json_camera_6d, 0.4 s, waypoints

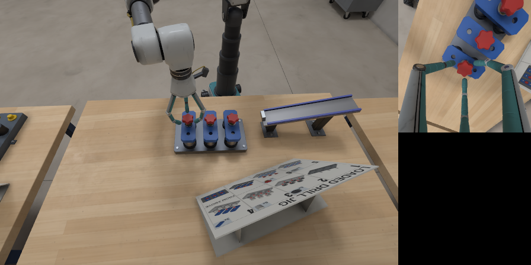R -43 -56 676, 3 54 84, 7 84 -54, 54, tips 0 -34 200, 29 16 199, -29 17 199. Base. Camera 679, -3 -54 -84
{"arm": {"position": [-0.043, -0.056, 0.676], "rotation": [0.997, -0.076, 0.012, 0.070, 0.837, -0.543], "gripper": 0.054, "thumb": [0.000, -0.034, 0.200], "index": [0.029, 0.016, 0.199], "middle": [-0.029, 0.017, 0.199]}, "base": [0.000, 0.000, 0.000]}

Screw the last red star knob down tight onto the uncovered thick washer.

{"arm": {"position": [-0.043, -0.056, 0.677], "rotation": [0.994, 0.067, -0.082, -0.101, 0.838, -0.536], "gripper": 0.042, "thumb": [0.000, -0.026, 0.200], "index": [0.023, 0.012, 0.199], "middle": [-0.022, 0.013, 0.199]}, "base": [0.000, 0.000, 0.000]}
